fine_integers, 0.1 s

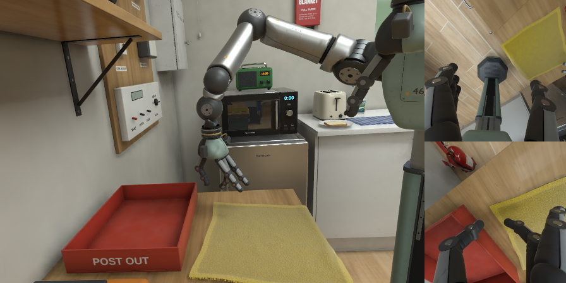R 472 -483 81, 0 -1 -100, -30 95 -1, 36, tips 0 -30 145, 23 97 134, 0 24 147, -23 97 134. L 485 -16 336, 0 0 -100, 0 -100 0, 126, tips 0 76 145, 23 -74 147, 0 -74 147, -23 -74 147. Camera 970 87 414, -64 -73 -26, -74 67 -7
47221,-48302,8078,4713,-31001,114,3589,0,-2986,14464,2303,9749,13361,0,2374,14676,-2303,9749,13361,48484,-1598,33626,-31397,8,26,12610,0,7574,14486,2303,-7404,14655,0,-7404,14655,-2303,-7404,14655

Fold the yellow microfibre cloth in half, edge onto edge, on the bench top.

47219,-48502,5358,4828,-30978,88,3676,0,-2817,14518,2303,10167,12954,0,2602,14728,-2303,10167,12954,48540,-1621,33604,-31402,10,16,12610,0,7574,14486,2303,-7404,14655,0,-7404,14655,-2303,-7404,14655
